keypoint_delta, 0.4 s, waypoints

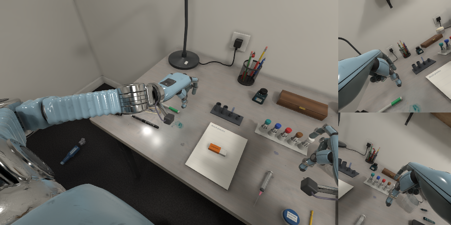R 385 412 210, 0 95 30, 53 -26 81, 50, tips 16 38 127, 16 140 127, 7 69 81, -9 63 72, -20 61 62. L 70 415 418, 27 95 13, -60 27 -76, 22, tips 17 -57 128, 16 -120 127, 7 -70 82, -9 -63 72, -20 -61 63. Camera 539, 0 77 64, 100 0 0

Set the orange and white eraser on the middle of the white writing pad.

R499500500498501496503499503t500500500i500500500m500500501r499500500l501500501 L498500503503498505497500498t499499500i500500500m500501500r500501499l501500500
